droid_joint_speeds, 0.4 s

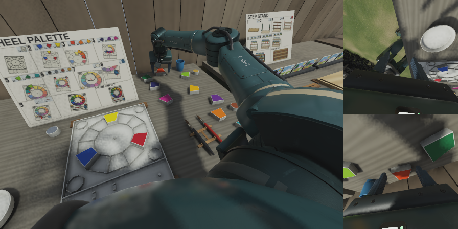R joints 98 38 -111 45 -90 64 -139, 675 -443 35, 34 -21 -91, 52 85 0, 78. L joints 144 78 -126 117 -52 108 91, 286 326 156, -32 -20 -93, 73 -68 -10, 58. Torso joints 274. Base. Head -39 46. Camera 92 -51 383, 54 -44 -72, -63 -78 0

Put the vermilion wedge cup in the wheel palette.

[-0.07, -0.03, 0.01, -0.06, 0.00, -0.05, -0.01, 0.29, 0.00, 0.00, 0.00, 0.00, 0.00, 0.00, 0.00, 0.47, 0.000, 0.000, 0.000, 0.000, 0.00, 0.00]
